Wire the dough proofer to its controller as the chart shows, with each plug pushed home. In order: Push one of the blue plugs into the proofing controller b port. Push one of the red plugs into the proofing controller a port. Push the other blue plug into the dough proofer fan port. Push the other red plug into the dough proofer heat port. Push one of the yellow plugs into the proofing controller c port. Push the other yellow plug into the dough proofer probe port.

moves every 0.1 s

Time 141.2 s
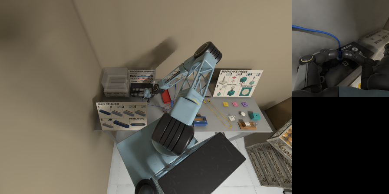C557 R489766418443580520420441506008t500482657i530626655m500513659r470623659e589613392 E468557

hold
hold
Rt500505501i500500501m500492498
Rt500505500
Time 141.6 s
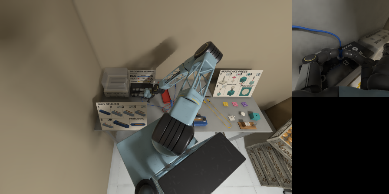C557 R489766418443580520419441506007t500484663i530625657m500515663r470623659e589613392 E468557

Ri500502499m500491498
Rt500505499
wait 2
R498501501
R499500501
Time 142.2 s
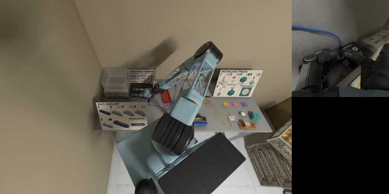C557 R490766418443580520419441506007t500484664i530625657m500514665r470623659e589613392 E468557

R499499500
R500499500
R500499499
R501499499
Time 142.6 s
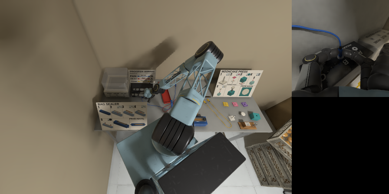C557 R490765418443580520419441506007t500484665i530625657m500514665r470623659e590612391 E468557

hold
R500499500
Ri500504496m500492498
Rm500493499
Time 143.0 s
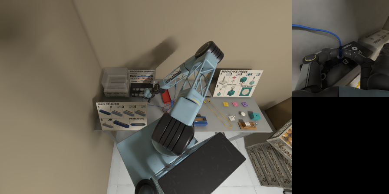C557 R490765418443580520419441506007t500484665i530625657m500514665r470623659e590612391 E468557

hold
Rt500506498m500493499
Rt500506500i500502498
Rt500506501m500493499
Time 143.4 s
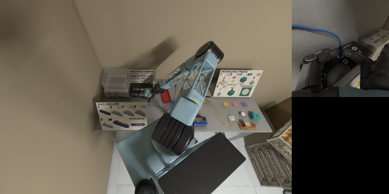C557 R490765418443580520420441506007t500484666i530626656m500514667r470623659e590612391 E468557

hold
R499501500
hold
hold
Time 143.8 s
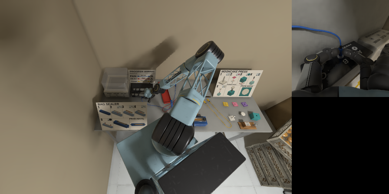C557 R491765418443580520420441506006t500485668i530627655m500515669r470623659e590612391 E468557

hold
Rm500493498
hold
Rm500493499
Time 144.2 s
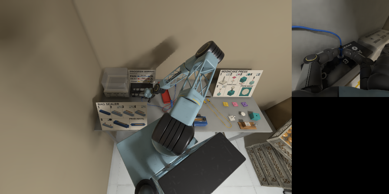C557 R491765418443580520419441506006t500486667i530627655m500515669r470623659e590611391 E468557

Rt500475500i500498502m500485489r500501499
Ri500495504m500482487r500497503
Rt500483499i500491508m500483488r500492506
Rt500493498
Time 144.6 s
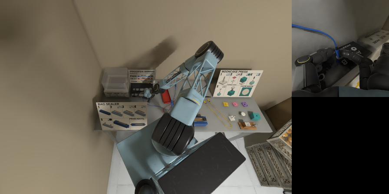C557 R490765418443580520420441506017t500466667i530621660m500506663r470620661e590612391 E468557

Ri500492506m500488493r500492506
Rt500497500i500505495m500508498r500509493
Rt500511494m500519497
Rt500513493m500520496
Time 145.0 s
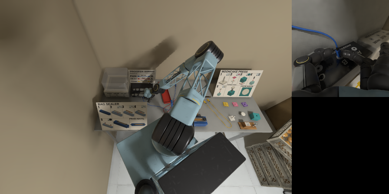C557 R490765418443580520419441506023t500466664i530621660m500513660r470622659e590612391 E468557

Rm500512499
R499500499m500501501
R499501498501500499500
R499501497502499499500t500501499m500496501
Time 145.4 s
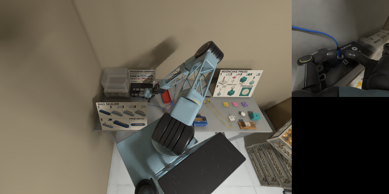C557 R490765417443580520419441506023t500477659i530624657m500523660r470625657e589612392 E468557

R499502497502499499500m500498500
R499502497502499499500
R499502496502499498500
R498502495503498498500
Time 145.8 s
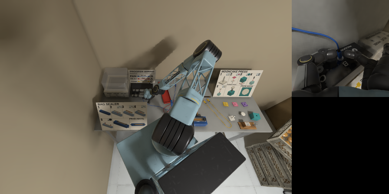C557 R490766416444580522418442503020t500478658i530624657m500521660r470625657e586611393 E468557

R498502495503498497500
R499502496502498496500
R498502497502497496500
R499502497502497496500
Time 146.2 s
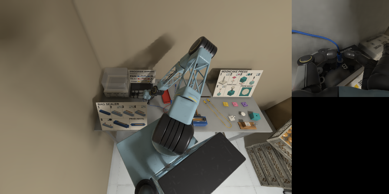C557 R489767414447582523416446498020t500478658i530624657m500521660r470625657e579608396 E468557

R499502497503497496500
R499501497503497496500
R498502496502497496500
R499501497502498496500
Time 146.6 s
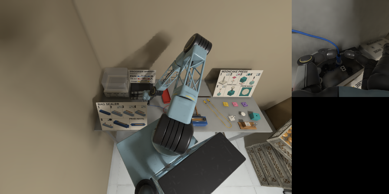C557 R489767413450583524413450493020t500478658i530624657m500521660r470625657e572604399 E468557

R500501498502498497500
R499501498
R501501498500499498500
R501500499500500499500
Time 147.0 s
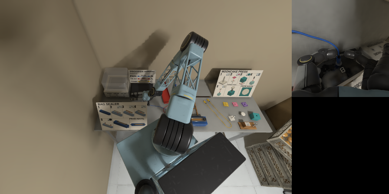C557 R489768412452585524412453490020t500478658i530624657m500521660r470625657e566603400 E468557

hold
hold
hold
hold
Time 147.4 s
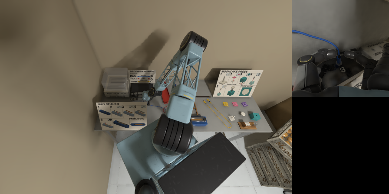C557 R489768412453585524412453490020t500478658i530624657m500521660r470625657e566602400 E468557

R499499501500499499500m500499500
R500498501t500504500m500495500
R501497501501499499500
R501497501501499499500t500504500m500495500
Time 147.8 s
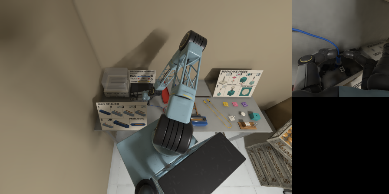C557 R489767413453585524412454489014t500480658i530624657m500517660r470625657e565601400 E468557

Rt500504500m500495500
Rt500504500m500495500
Rt500498500m500495500
Rm500495500
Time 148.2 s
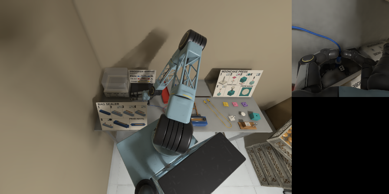C557 R489767413454585524411455488006t500483658i530624657m500512660r470625657e564600401 E468557

Rm500495500
Rt500506497i500498502m500494496r500499501
Rt500513494i500495504m500487491r500495504
Rt500516492i500493506m500482487r500491507
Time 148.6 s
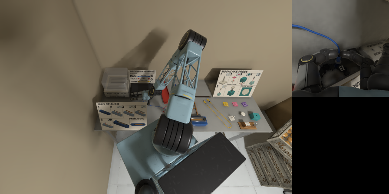C557 R489767413454585524411455488001t500483657i530622659m500507659r470623659e564600401 E468557

Ri500492506r500492506
Rt500513493i500492506r500492506
Rt500513493i500492506m500481488r500492505
Ri500492505r500492505
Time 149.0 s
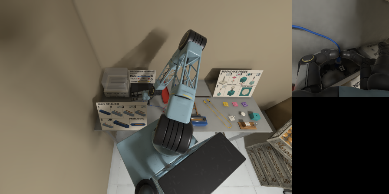C557 R489767413454585524411455488000t500485657i530613666m500508659r470612667e564600401 E468557

Ri500492505r500492505
Rt500513493i500492505r500492505
Ri500492505r500492505
Ri500492504r500491504
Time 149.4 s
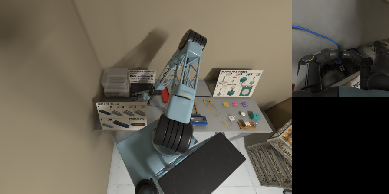C557 R489767413454585524411455488000t500485657i530603672m500508659r470602673e564600401 E468557

Ri500493504r500494503
Ri500494503r500495502
R499500500
R499500501
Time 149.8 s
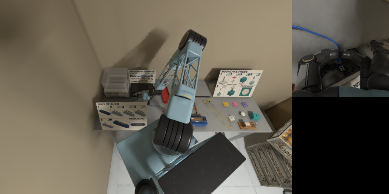C557 R489767413454585524411455488000t500485657i530595676m500508659r470595676e564600401 E468557

hold
R499500502
R499500503
hold
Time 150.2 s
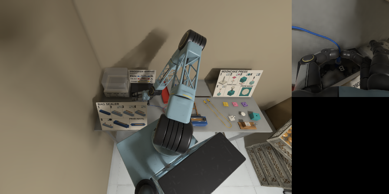C557 R489767413454585524411455488000t500485657i530595676m500508659r470595676e564601401 E468557

R499499504
R500499505
hold
R500500506
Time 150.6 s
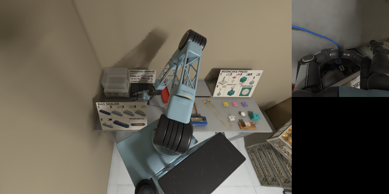C557 R489767414454585524411455489000t500485657i530595676m500508659r470595676e564600401 E468557

R499500506
R499500507
hold
R500500507
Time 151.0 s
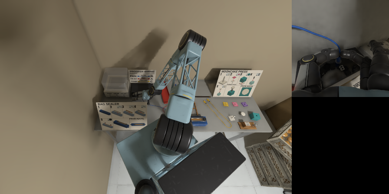C557 R489767415454585524411455489000t500485657i530595676m500508659r470595676e564600401 E468557

hold
hold
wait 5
R499499503
hold
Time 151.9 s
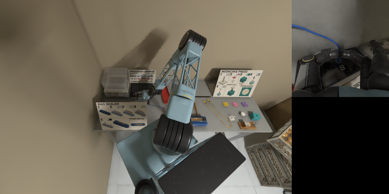C557 R489767415454585524411455489000t500485657i530595676m500508659r470595676e564601401 E468557

R499499502
R500500501
hold
R500500500
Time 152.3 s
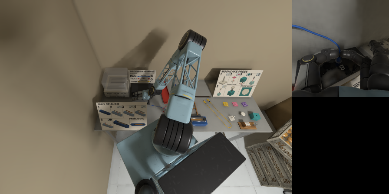C557 R489767415454585524411455489000t500485657i530595676m500508659r470595676e564601401 E468557

hold
R499500499
hold
hold
hold
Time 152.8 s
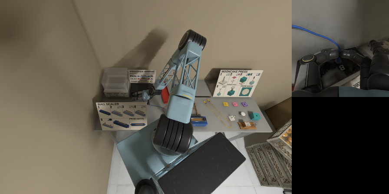C557 R489767414454585524411455488000t500485657i530595676m500508659r470595676e564601401 E468557

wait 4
R500499499
R500499498
R500500498
R500500497
hold
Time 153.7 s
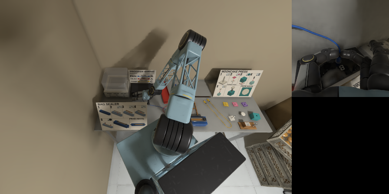C557 R489767414454585524411455488000t500485657i530595676m500508659r470595676e564600400 E468557

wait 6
R500500499t500511493i500503498m500483489r500503499
R500500500t500503497i500514492m500495495r500514493
Rt500494500i500524485m500509500r500517491
Rt500491501i500521487m500514501r500520487
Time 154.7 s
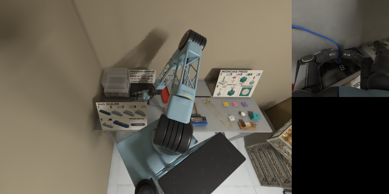C557 R489767414454585524411455488003t500483657i530608669m500510658r470607670e564600401 E468557

Rt500491501i500514490m500515502r500516489
Rt500494501i500509493m500508502r500513490
Rt500498500m500502500
hold
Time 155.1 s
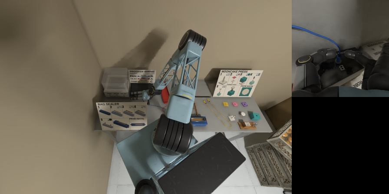C557 R489767414454585524411455488024t500476658i530624657m500523660r470624657e564600401 E468557

R502496498
R504491495
R508484493
R510482492e512483491
